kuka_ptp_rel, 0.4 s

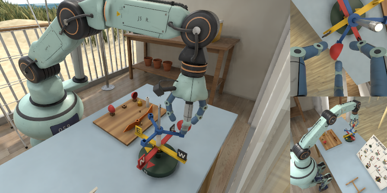R joints -12 41 46 -6 84 -106, 612 112 937, -2 -6 -100, -47 88 -5, 52, tips 0 -34 146, 29 17 146, -29 17 146. Torso joints 155. Base. Camera 758 -238 1240, -55 66 -51, 78 63 -2

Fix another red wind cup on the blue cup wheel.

PTP_REL {A1 -1.31, A2 -4.34, A3 4.46, A4 -0.22, A5 0.01, A6 1.33}
GRIP(51.9)
